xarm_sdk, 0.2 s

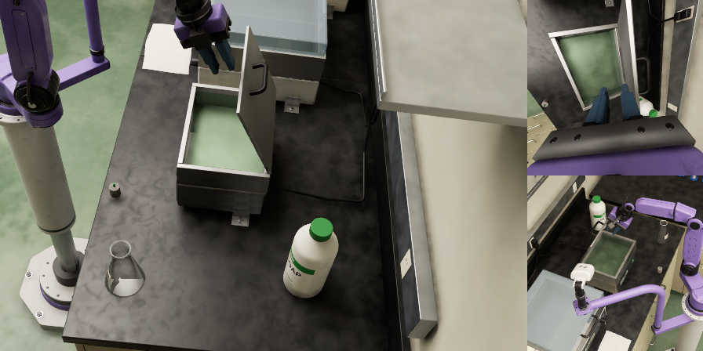R 384 286 346, 30 31 -90, 64 64 43, 24. Camera 1052 -321 1159, -39 47 -79, 66 74 11
arm.set_servo_cartesian([384.5, 285.6, 346.4, 154.4, -0.2, 134.9])
arm.set_gripper_position(217)

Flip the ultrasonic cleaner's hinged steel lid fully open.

arm.set_servo_cartesian([396.8, 298.3, 333.0, 154.5, -0.2, 135.0])
